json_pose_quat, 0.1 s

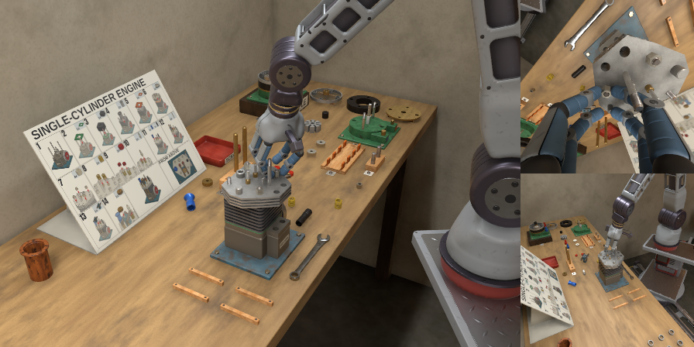R 672 -218 192, 9 -24 -97, 94 33 0, 11, tips 18 -14 147, 18 13 146, -18 12 146, -18 -13 146. Base. Camera 755 752 761, -5 -85 -52, -100 6 0
{"arm": {"position": [0.672, -0.218, 0.192], "rotation": [0.108, 0.574, 0.808, -0.074], "gripper": 0.011, "thumb": [0.018, -0.014, 0.147], "index": [0.018, 0.013, 0.146], "middle": [-0.018, 0.012, 0.146], "ring": [-0.018, -0.013, 0.146]}, "base": [0.000, 0.000, 0.000]}

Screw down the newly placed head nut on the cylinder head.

{"arm": {"position": [0.668, -0.217, 0.193], "rotation": [0.120, 0.681, 0.714, -0.108], "gripper": 0.000, "thumb": [0.018, -0.001, 0.141], "index": [0.018, -0.002, 0.138], "middle": [-0.018, -0.004, 0.138], "ring": [-0.018, 0.002, 0.139]}}
